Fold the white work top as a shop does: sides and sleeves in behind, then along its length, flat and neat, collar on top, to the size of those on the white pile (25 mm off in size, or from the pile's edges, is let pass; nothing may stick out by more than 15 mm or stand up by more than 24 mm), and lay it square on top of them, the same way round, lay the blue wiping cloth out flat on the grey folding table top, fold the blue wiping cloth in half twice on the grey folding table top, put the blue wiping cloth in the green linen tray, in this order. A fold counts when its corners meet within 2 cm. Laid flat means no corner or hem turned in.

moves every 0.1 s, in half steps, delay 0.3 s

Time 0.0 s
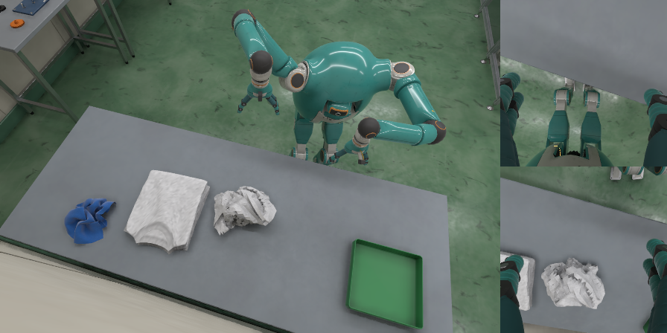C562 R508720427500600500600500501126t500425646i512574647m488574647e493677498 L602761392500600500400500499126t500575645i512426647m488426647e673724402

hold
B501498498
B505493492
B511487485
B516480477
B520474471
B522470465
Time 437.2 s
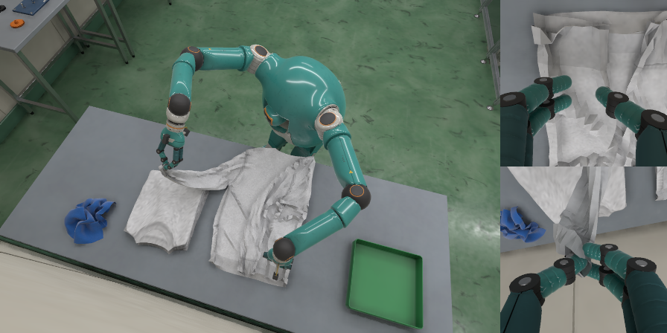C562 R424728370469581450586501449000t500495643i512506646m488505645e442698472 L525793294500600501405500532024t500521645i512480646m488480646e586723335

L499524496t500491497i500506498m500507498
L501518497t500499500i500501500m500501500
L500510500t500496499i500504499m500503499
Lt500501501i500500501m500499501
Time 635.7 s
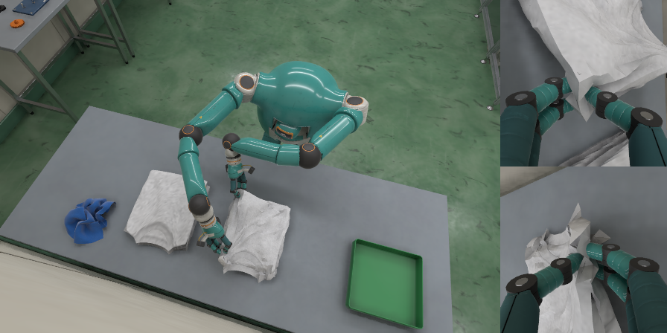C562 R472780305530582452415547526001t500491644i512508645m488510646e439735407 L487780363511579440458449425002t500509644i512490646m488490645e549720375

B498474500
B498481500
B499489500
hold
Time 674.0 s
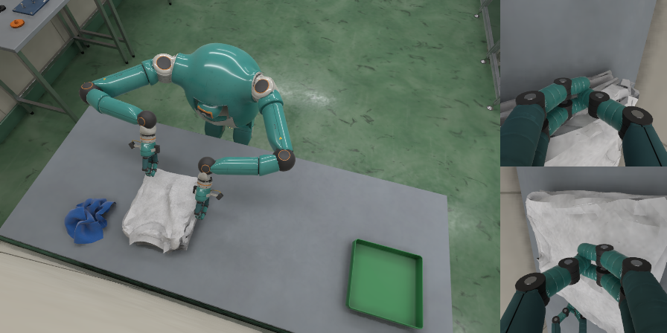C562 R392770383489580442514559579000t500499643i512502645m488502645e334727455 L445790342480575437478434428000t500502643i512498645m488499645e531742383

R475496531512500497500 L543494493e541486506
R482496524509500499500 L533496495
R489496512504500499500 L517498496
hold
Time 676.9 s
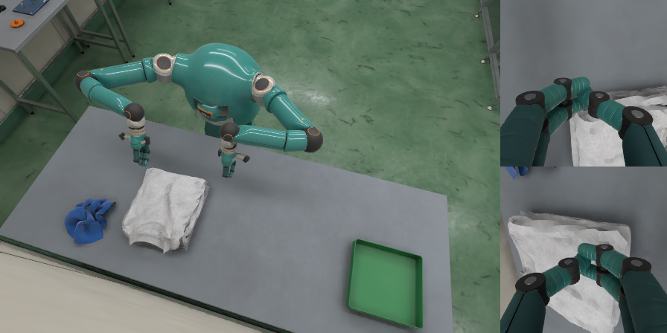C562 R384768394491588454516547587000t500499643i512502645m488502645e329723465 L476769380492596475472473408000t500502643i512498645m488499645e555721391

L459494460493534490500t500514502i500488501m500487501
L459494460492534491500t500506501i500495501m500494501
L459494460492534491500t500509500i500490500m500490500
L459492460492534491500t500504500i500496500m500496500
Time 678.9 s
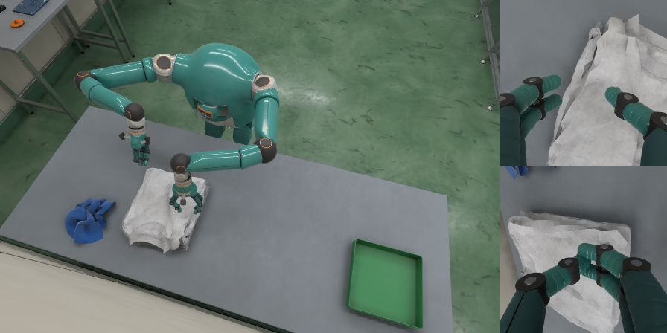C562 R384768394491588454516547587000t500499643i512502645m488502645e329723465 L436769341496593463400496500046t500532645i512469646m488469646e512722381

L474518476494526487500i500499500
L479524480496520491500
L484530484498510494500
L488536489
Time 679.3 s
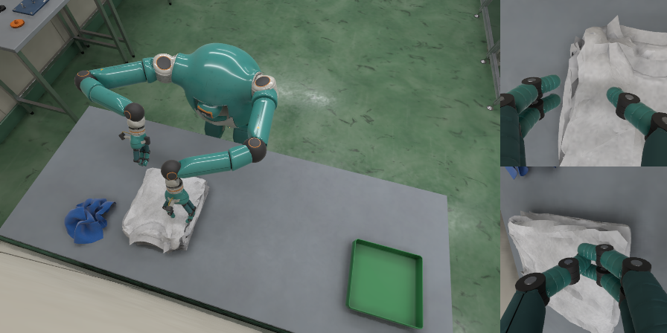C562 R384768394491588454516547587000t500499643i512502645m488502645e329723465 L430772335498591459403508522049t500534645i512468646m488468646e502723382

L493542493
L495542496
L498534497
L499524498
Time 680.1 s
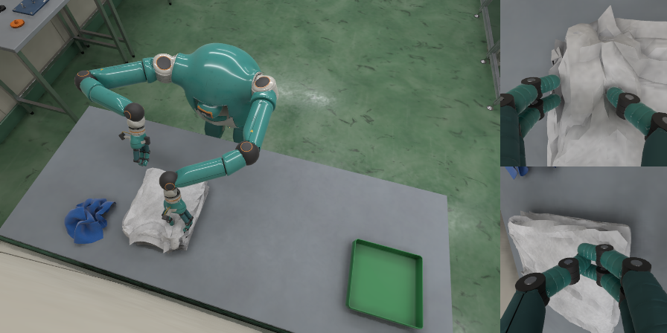C562 R384768394491588454516547587000t500499643i512502645m488502645e329723465 L426786331499591458405512529049t500534645i512467646m488467646e496730383

Lt500501500
L503500498
L508500497
L512500497
L517500496
L518500495
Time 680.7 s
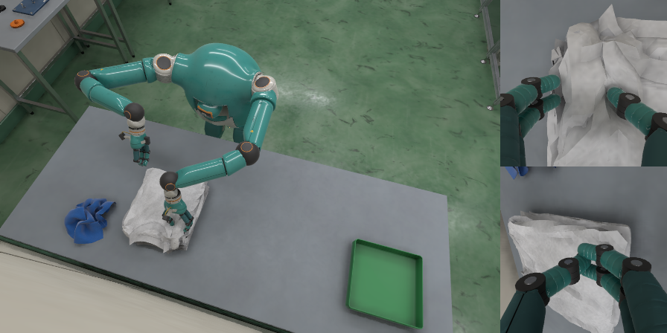C562 R384768394491588454516547587000t500499643i512502645m488502645e329723466 L427786331499591458405512529050t500534645i512467646m488467646e496730383

L517502493
L517502493
L517502493t500499500
L517500493
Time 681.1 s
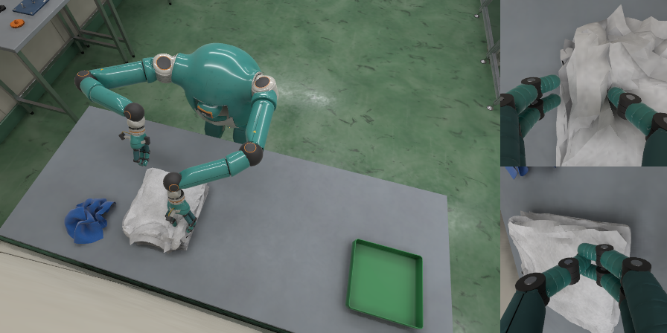C562 R384768394491588454516547587000t500499643i512502645m488502645e329723466 L430786330499591458405512529051t500535645i512467646m488467646e500730382

L517500493
L516500494t500498500
L511502498
L504502499
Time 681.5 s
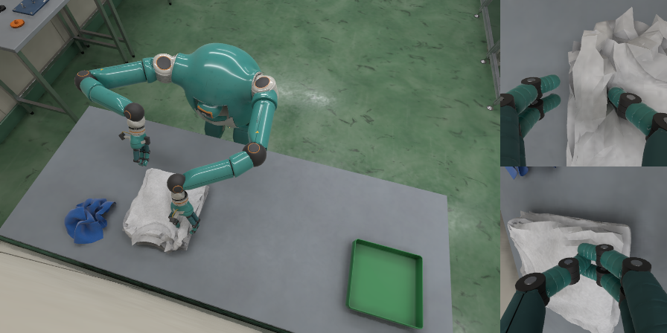C562 R384768394491588454516547587000t500499643i512502645m488502645e329723466 L433786329499591458405512529051t500535646i512467646m488467646e503730382

Lt500498500
hold
hold
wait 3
Lt500498500
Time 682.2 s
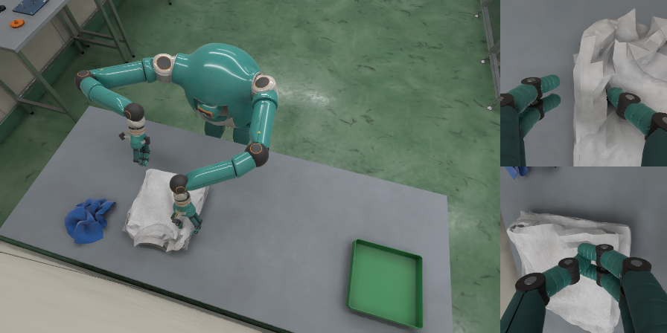C562 R384768394491588454516547587000t500499643i512502645m488502645e329723466 L435786328499591458405512529049t500534646i512467646m488467646e505730381

hold
L502498499
L500488500
L500474500
L502458503
L507446507t500500499
L514446514501494504500t500501500
L520458523504484509500
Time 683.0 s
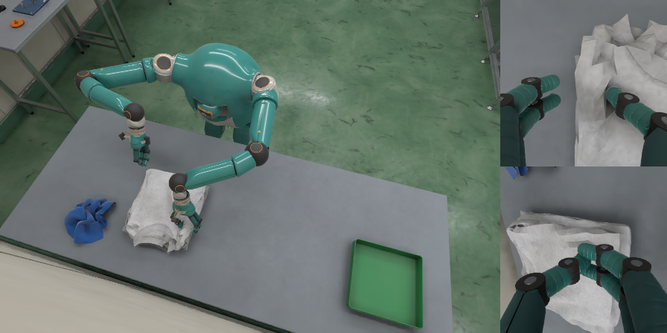C562 R384768394491588454516547587000t500499643i512502645m488502645e329723465 L435782328499591458405512529048t500533646i512467646m488467646e505729381

L527468530508476512500
L533478535509472513500
L540484541508468516500
L542488544510468518500
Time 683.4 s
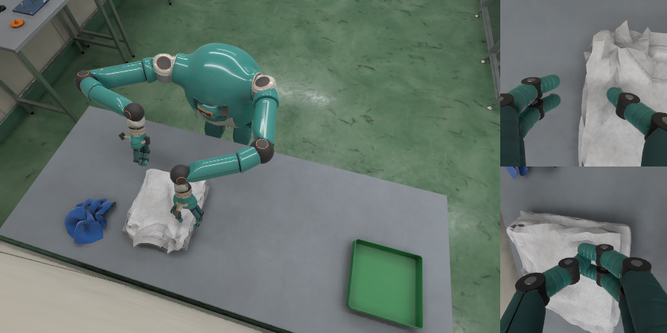C562 R384768394491588454516547587000t500499643i512502645m488502645e329723465 L439772332498591460403507521049t500534646i512467646m488467646e509724381

L542488544511468517500
L541490542511468517500
L542490544511468517500e553492507
L542492549510468515500
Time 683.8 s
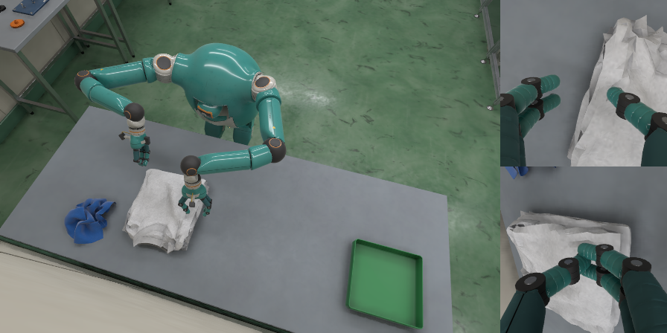C562 R384768394491588454516547587000t500499643i512502645m488502645e329723466 L447769341495593465400494499049t500534646i512467646m488467646e520722381

L541494557511468512500
L541500564513466508500
L541502571514466507500
L540506577515466504500
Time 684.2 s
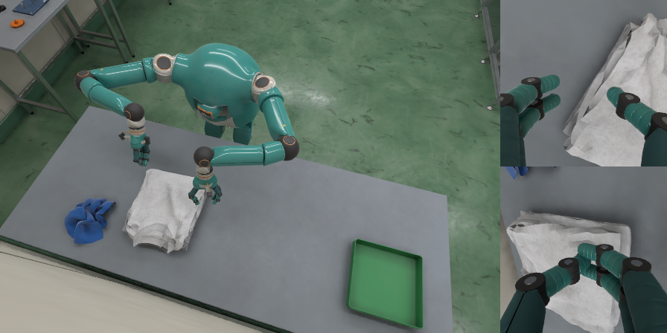C562 R384768394491588454516547587000t500499643i512502645m488502645e329723466 L456767352492595470405483474049t500534646i512467646m488467646e532721383

L540506581515466504500
L538506581515466504500
L533504567512472504500e531490513
L524504546508480502500
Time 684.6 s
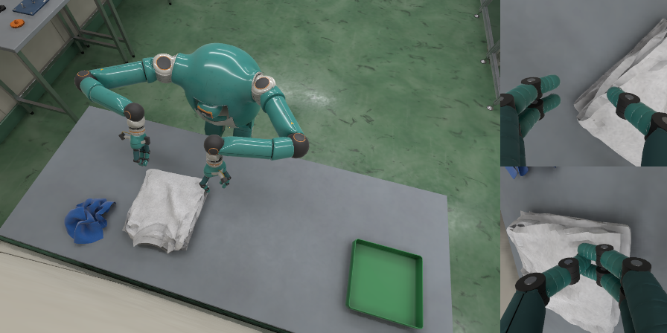C562 R384768394491588454516547587000t500499643i512502645m488502645e329723466 L465767368493597477416482450049t500534646i512467646m488467646e541721385

L512502525506488501500
hold
hold
hold
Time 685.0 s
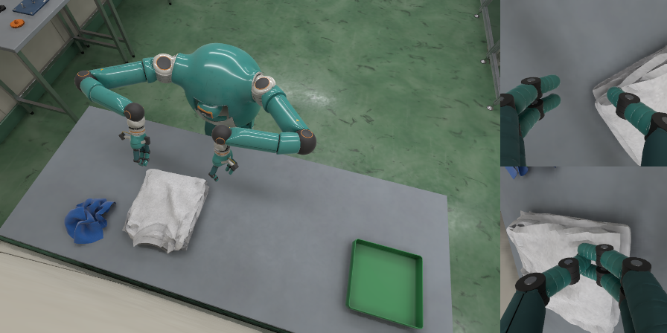C562 R384768394491588454516547587000t500499643i512502645m488502645e329723465 L471768381494598483427484434049t500534646i512467646m488467646e548720388

R514500486496500501500
R534502468488498503500
R553504450481498503500
R567504438475498505500e536522428
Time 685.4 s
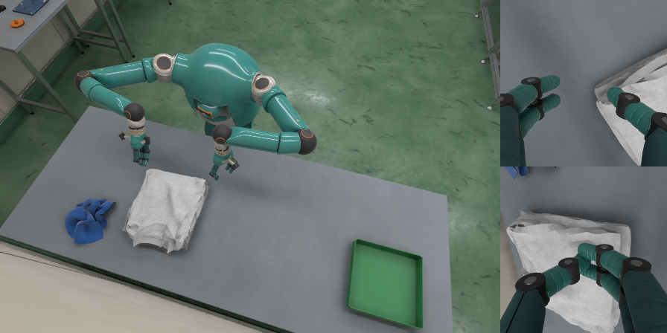C562 R384768394491588453516547586000t500499643i512502645m488502645e329723465 L471768381494598483428485433049t500534646i512467646m488467646e548720388

R572506432472496505500
R573506429472496505500
R566510429481498503500
R560514428487498502500
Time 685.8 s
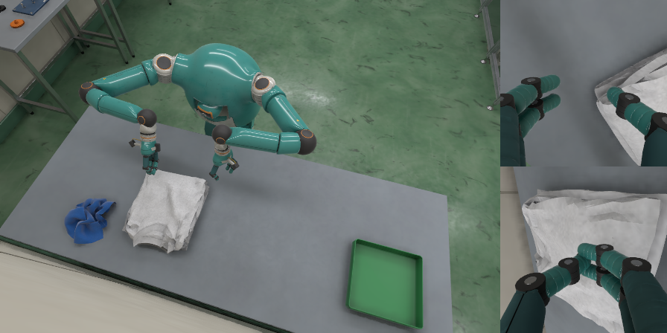C562 R396769382489580440513560579000t500499643i512502645m488502645e335727454 L471768381495598484428485433049t500534646i512467646m488467646e548720388

R555516427e557516445
R548520432
R529528457
R509540484500500500500
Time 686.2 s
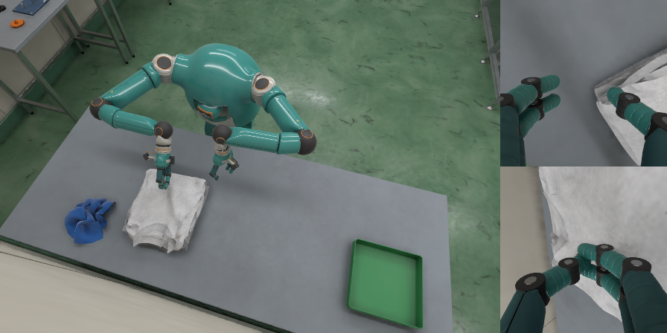C562 R410771366489571431511570570000t500499643i512502645m488502645e347733439 L471768381495598483428485433049t500534646i512467646m488467646e548720388

R499546498
R498546501
R500546500
R501538502
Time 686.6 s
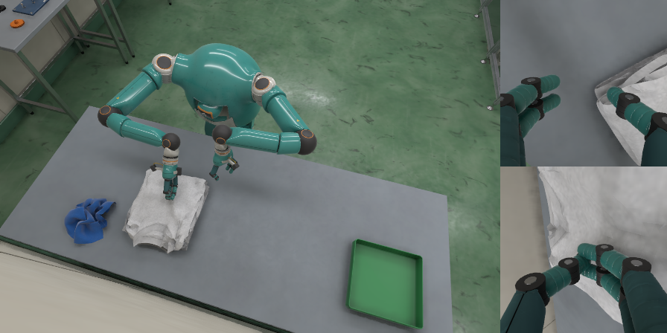C562 R415778358489571430511570570000t500499643i512502645m488502645e354737432 L471768381494598483428485433049t500534646i512467646m488467646e548720388

R501498504
R499456506e496468501
R495442513
R489450527
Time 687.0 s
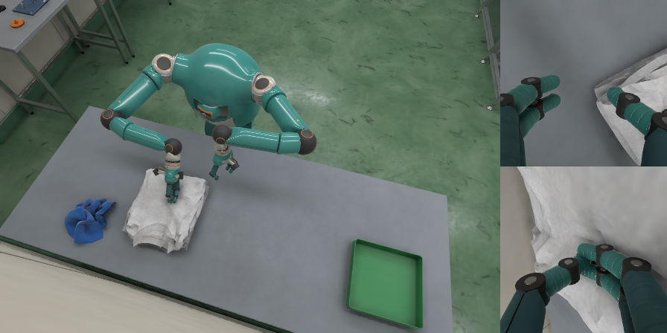C562 R415786359489571430511570570000t500499643i512502645m488502645e355742432 L471768381494598483428485433049t500534646i512467646m488467646e548720388

R481472547
R475490560
R481516544
R492534517
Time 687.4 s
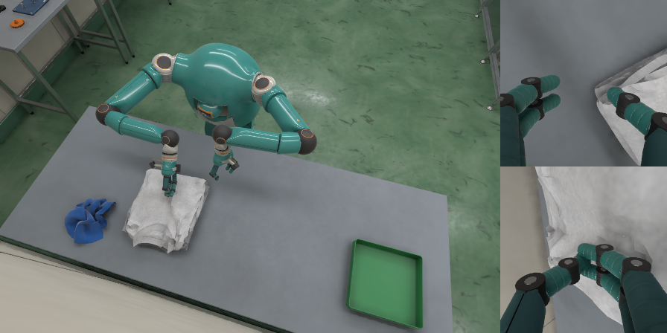C562 R414775363489571430511571570000t500499643i512502645m488502645e352736434 L471768381494598484428485433049t500534646i512467646m488467646e548719388

R499546503
R502544499
R500530500
hold
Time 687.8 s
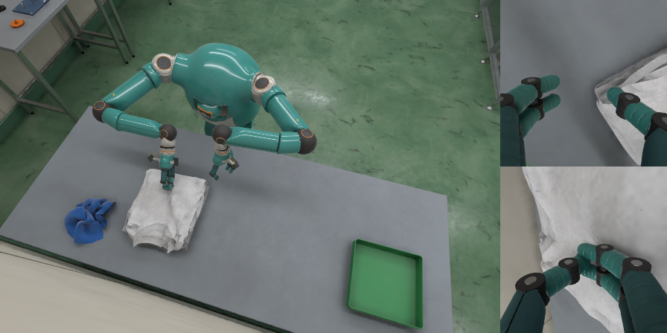C562 R410780371489571430511571570000t500499643i512502645m488502645e347738438 L471768381494598483428485433049t500534646i512467646m488467646e548720388

R498480501e499480498
R495452503
R479450512
R464466522
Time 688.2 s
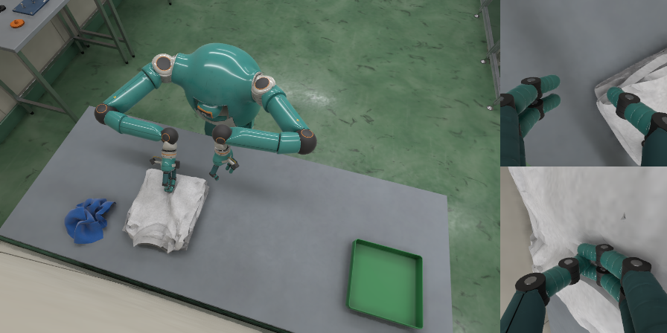C562 R410784371489571430511570570000t500499643i512502645m488502645e347741439 L471768381494598483428485433049t500534646i512467646m488467646e548719388

R449484527
R445500525
R463520517
R487538506
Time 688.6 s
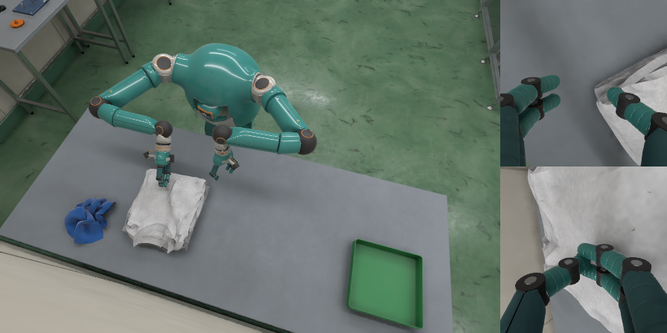C562 R405775374489571430511571570000t500499643i512502645m488502645e343735442 L471768381494598483428485433049t500534646i512467646m488467646e548720388

R500546500e500520500
R502544499
R500534500
R500526500
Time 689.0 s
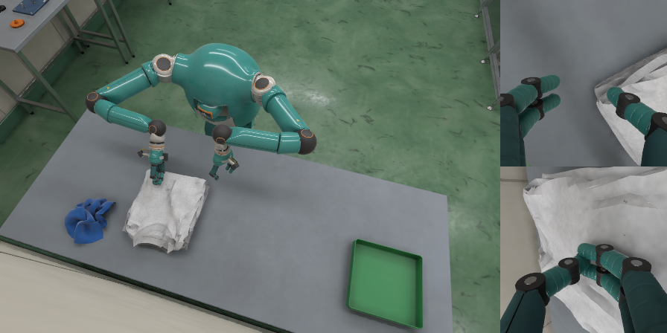C562 R398781377489571430511570570000t500499643i512502645m488502645e337736450 L471768381494598483428485433049t500534646i512467646m488467646e548720388

R500516500
hold
R500506500m500487493
hold
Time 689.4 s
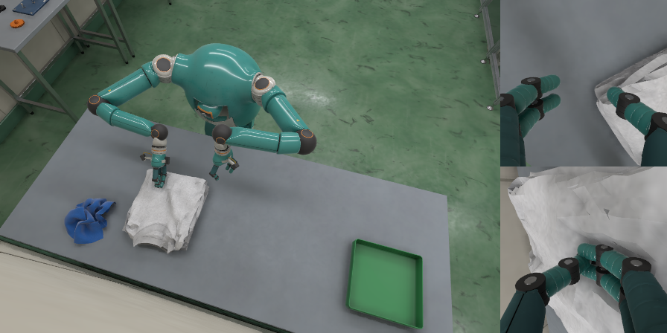C562 R399787377489571430511571570000t500499643i512502645m488502645e338740449 L471768381494598483428485433049t500534646i512467646m488467646e548720388

L500500500
R500502500
R500488500
R498472501
R492452506
R484440508
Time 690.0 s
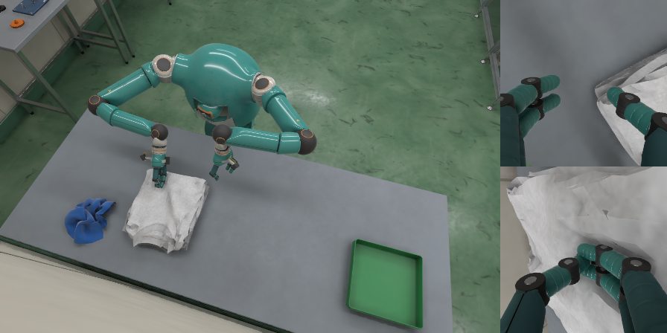C562 R399787377489571430511571570000t500499643i512502645m488502645e338740449 L471768381494598483428485433049t500534646i512467646m488467646e548720388

R469444511507498500500e481448529
R454456514517496500500
R439468517522494500500
R431478520526494499500
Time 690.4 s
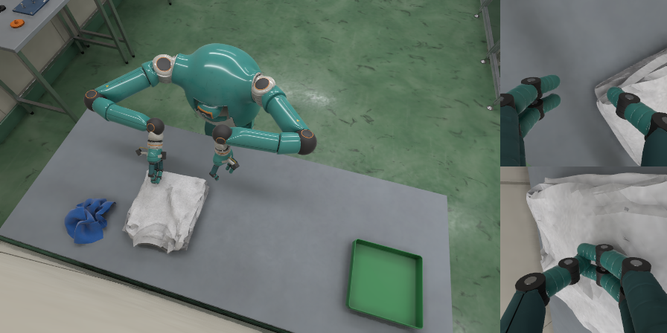C562 R396776378489571431510570571000t500499643i512502645m488502645e336735451 L471768381494598483428485433049t500534646i512467646m488467646e548720388

R427480520526494499500
R425482521525494498500
R425482521525492498500
R427484520524492500500
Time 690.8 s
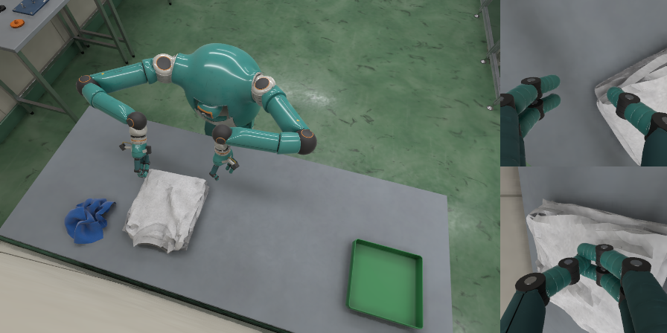C562 R383770382492582443507557582000t500499643i512502645m488502645e331725461 L471768381494598483428485433049t500534646i512467646m488467646e548720388

R441488516520494501500
R457492512514498500500
R477494506507498500500
hold
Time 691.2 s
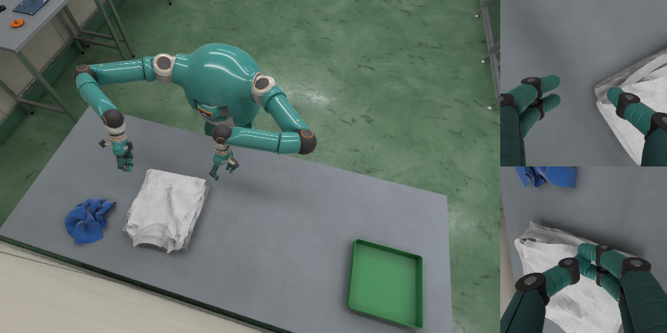C562 R367767387495591458503542591000t500499643i512502645m488502645e327720471 L471768381494598483428485433049t500534646i512467646m488467646e548720388

hold
hold
hold
hold
hold
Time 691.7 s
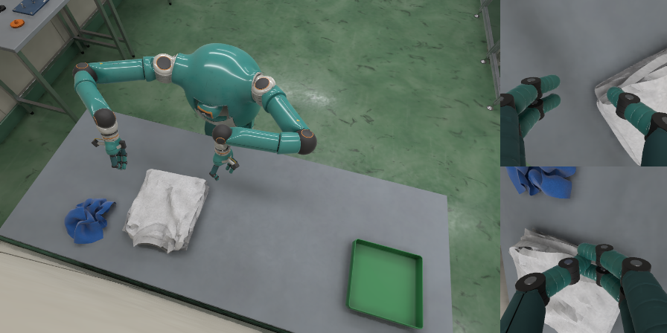C562 R363766388496593463502537593000t500499643i512502645m488502645e327719473 L471768381494598483428485433049t500534646i512467646m488467646e548720388

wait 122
B500499500
B500496500
B500492500
B500487500
B500482500
R498502501 B500478500
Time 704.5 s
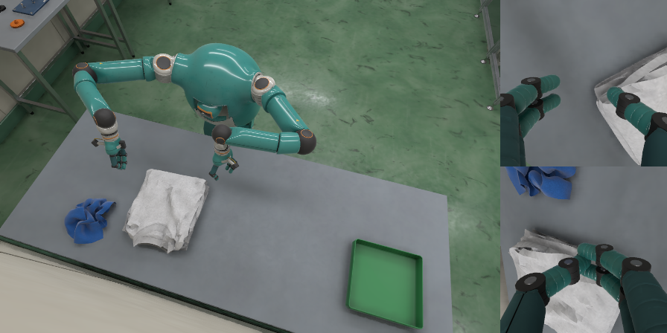C562 R362766388495593463502537593000t500499643i512502645m488502645e326719473 L470768381494598483428485433049t500534646i512467646m488467646e548720388

B500474500
B500471500
B500468500
B501466500
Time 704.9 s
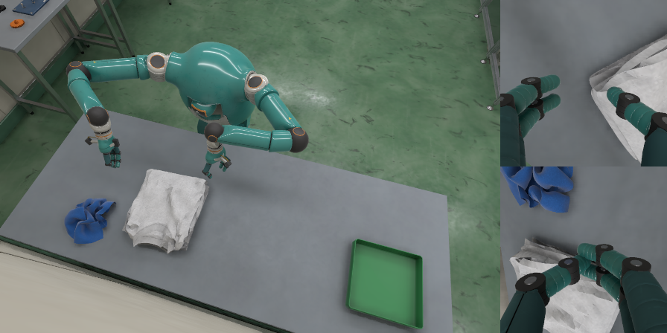C562 R355766391495593463502537593000t500499643i512502645m488502645e320719475 L462768384494598483428485433049t500534646i512467646m488467646e541720391

B501464500
B500463500
B500463500
B500463500
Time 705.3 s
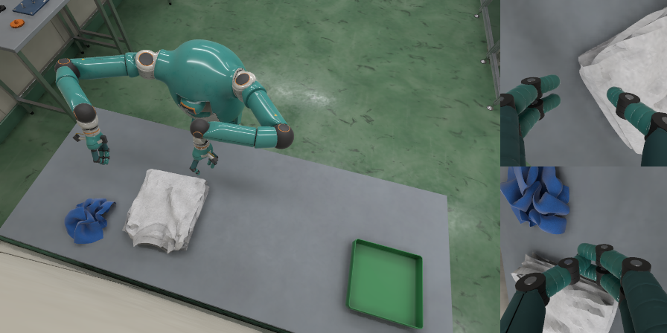C562 R341766395495593463502537593000t500499643i512502645m488502645e307719479 L449768388494598483428485433049t500534646i512467646m488467646e528720394

B500463500
B500463500
B500465500
B500467500
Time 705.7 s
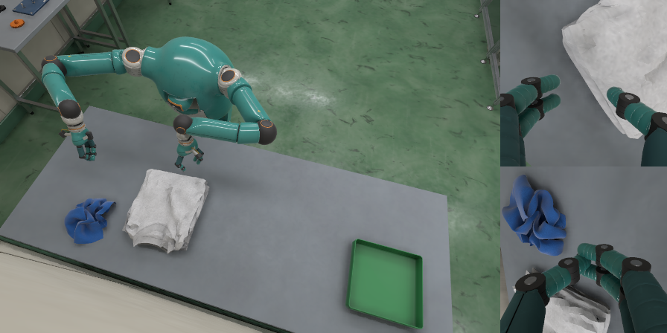C562 R326766400495593463502537593000t500499643i512502645m488502645e291719484 L433768393494598483428485433049t500534646i512467646m488467646e512720399

B500470500
B500473500
B501476500
B501480500
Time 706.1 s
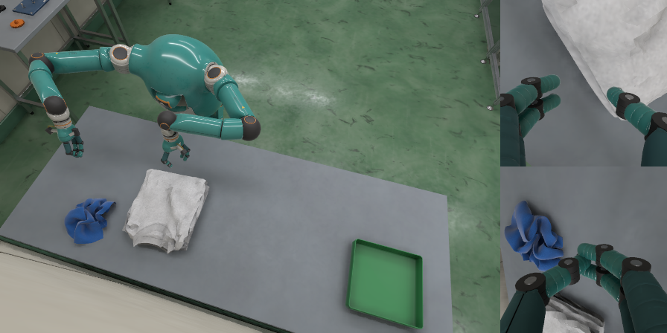C562 R311766404496593463502537593000t500499643i512502645m488502645e277719489 L419768397494598483428485433049t500534646i512467646m488467646e498720404

B500485500
B500489500
R503498501 B500493500
hold
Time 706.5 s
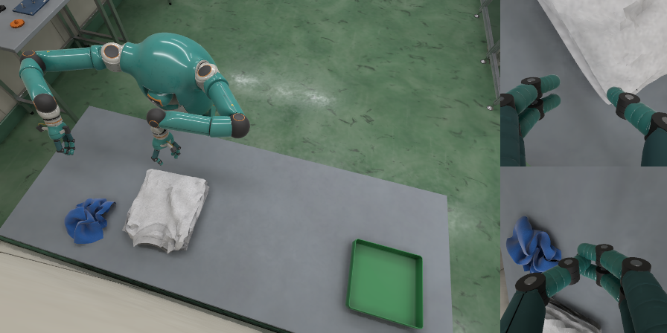C562 R302766407496593463502537593000t500499643i512502645m488502645e266719491 L409768400495598483428485433049t500534646i512467646m488467646e488720406

hold
hold
hold
hold
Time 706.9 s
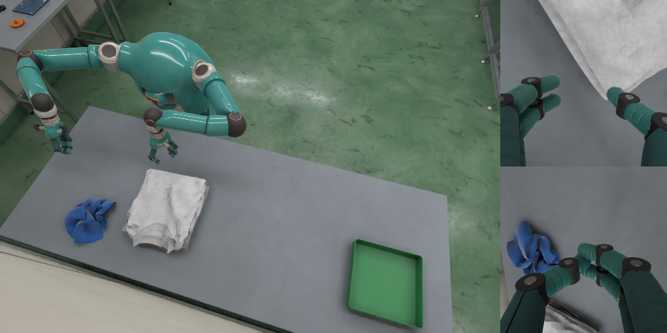C562 R299766407496593463502537593000t500499643i512502645m488502645e263719492 L407768401495598483428485433049t500534646i512467646m488467646e485720408

hold
hold
hold
hold
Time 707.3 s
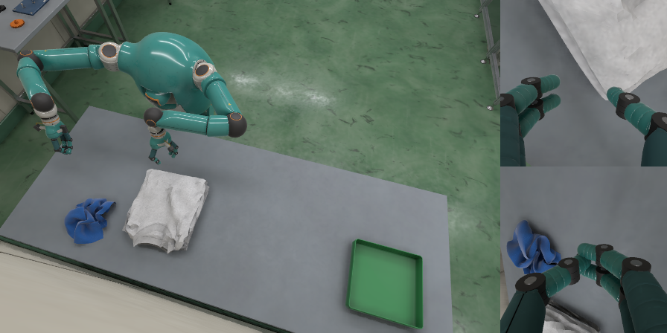C562 R299766407495593463502537593000t500499643i512502645m488502645e263719492 L407768400494598483428485433049t500534646i512467646m488467646e485720407

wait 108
B500502508
B500506525
B500511542
B500513551
B500513550
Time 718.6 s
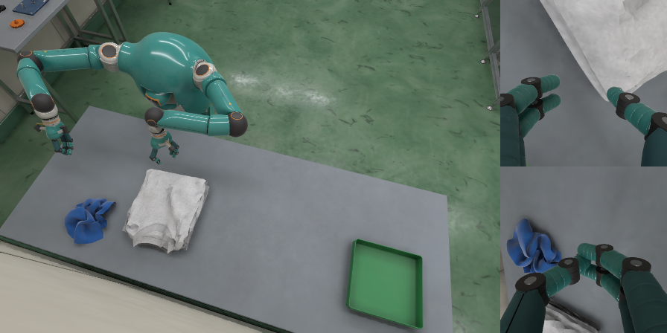C562 R301766406496593462500538593000t500499643i512502645m488502645e264719491 L409768401495598483429485432049t500534646i512467646m488467646e486720408

B500510540
B500506521
hold
hold
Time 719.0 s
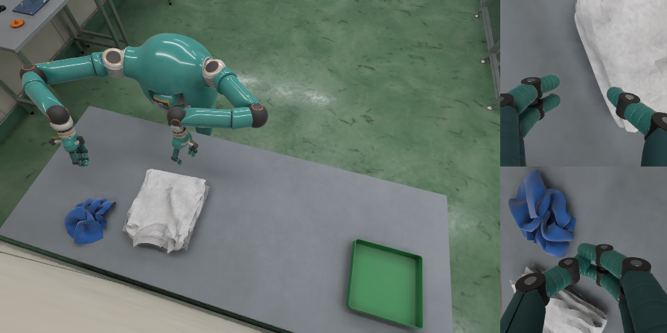C562 R324766391501593463487537592000t500499643i512502645m488502645e273719471 L432768401497598483439484422049t500534646i512467646m488467646e505720419

hold
hold
hold
hold
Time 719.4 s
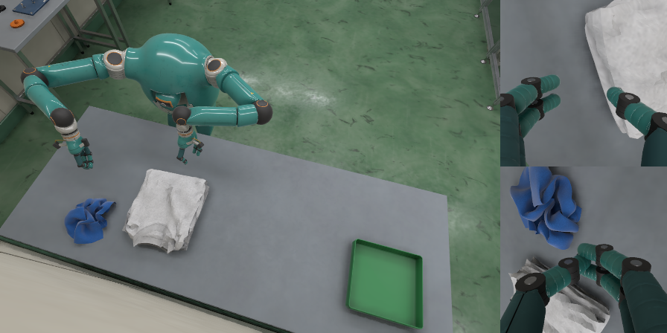C562 R327766389502593462485537592000t500499643i512502645m488502645e277719466 L435768402497598483441485421049t500534646i512467646m488467646e510720423

hold
hold
hold
hold
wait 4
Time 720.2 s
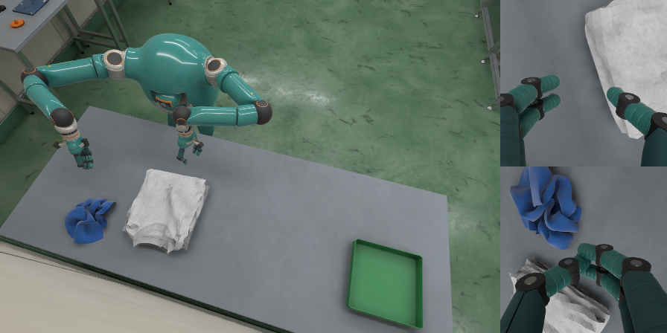C562 R327766389502593462485537592000t500499643i512502645m488502645e277719466 L435768402497598483441485421049t500534646i512467646m488467646e510720423

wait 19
R499500496499498503500t500516491i500488494m500488494 L491498497499508498500
R498500489501494504500t500507496i500495497m500495497 L481498493496516498500t500499500i500501500m500501500
R498500482501490504500t500495501i500504501m500504501 L469496490496526498500
R497500478500486507500t500491502i500506501m500506501 L462494487493534497500
R494500477498484508500t500490502i500508501m500508501 L457494486492538496500t500495499i500503500m500503500
R494500477498486508500t500493501i500506501m500506501 L457494486492538496500t500499500i500500501m500500501
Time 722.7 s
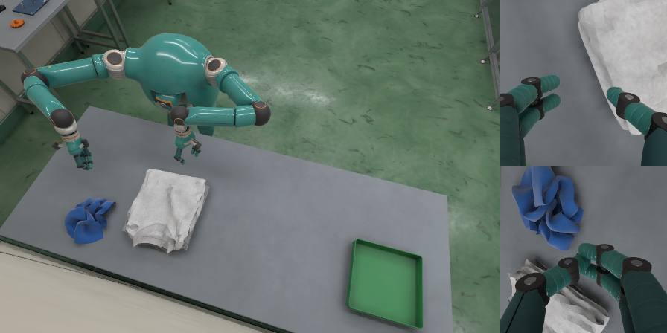C562 R327766388501593463482537591000t500498644i512503645m488503645e277720465 L432768401497598481435484426049t500534646i512468646m488468646e508720421

R496500476498486508500t500495501i500505501m500504501 L457494486492536496500t500496500i500503500m500503500
R496500476498486508500t500497500i500503500m500503500 L457494486493536497500t500499500i500501500m500501500
R496500476498486508500 L458494485493536497500t500500501
R496500476498486508500t500498500i500502500m500503500 L459494486492538496500t500501500i500501500m500501500
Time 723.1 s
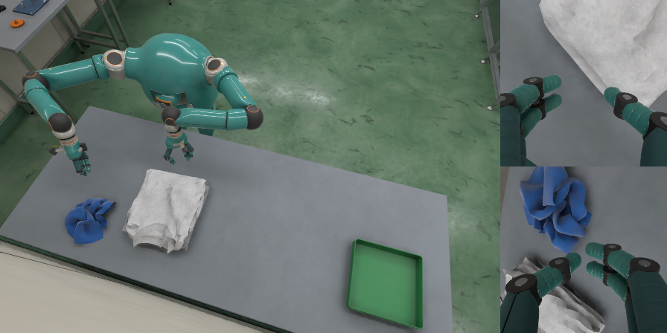C562 R326766383500593462470536588005t500488645i512510647m488510646e279721462 L423766398495597478416483448045t500531645i512469647m488469647e501720417

R494500477498486508500 L458494487492538496500
R494500477501486509500t500498500i500502500m500502500 L458494487493536497500t500498500
R494500477501486509500 L459494486493536497500t500499500i500501500m500501500
R497500478498484508500t500498500i500502500m500502500 L458494485492536496500
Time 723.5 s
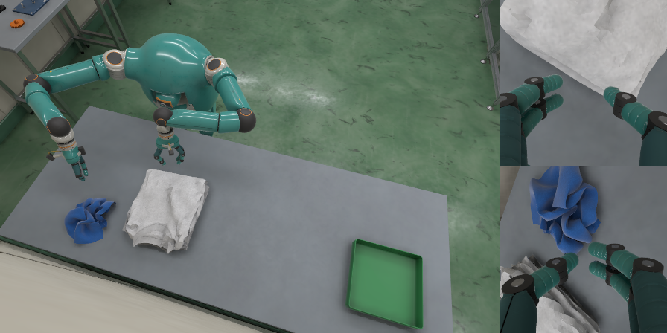C562 R325766377499592461458535584011t500486646i512513647m488513646e281721459 L414765394491596475405484474043t500530646i512470647m488470647e493721414

R497500478498484508500 L458494485492538496500t500496499i500504499m500504499
R496500476498486508500t500498500i500502500m500502500 L458494485492538496500t500499500i500501500m500501500
R496500476498486508500 L458494485493536497500t500496499i500503499m500503499
R496500476498486508500t500498500i500502500m500502500 L458494485493536497500t500499500i500501500m500501500
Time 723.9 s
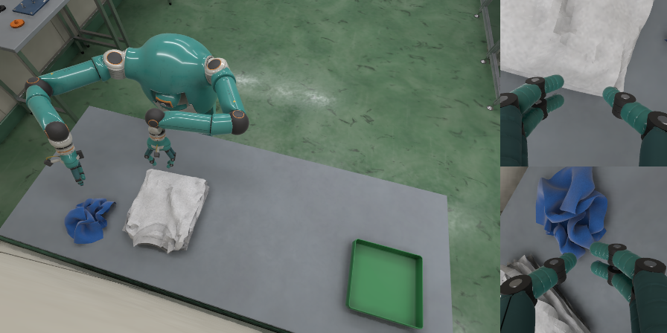C562 R324766373497592461447532579015t500484646i512515647m488515646e283722456 L405764391487595473401487501041t500529646i512471647m488471647e486721412

R496500476498486508500t500499500 L458496485492536496500t500496500i500503500m500503500e471492496
R498502475498486508500t500498500i500502500m500502500 L459498486492536496500t500500501i500501501m500501501
R501506473499484510500t500499500m500501500 L463500484493538500500t500496500i500502500m500502500
R504510471501484509500t500498500i500502500m500502500 L466504482492536503500t500501500i500501500m500501500
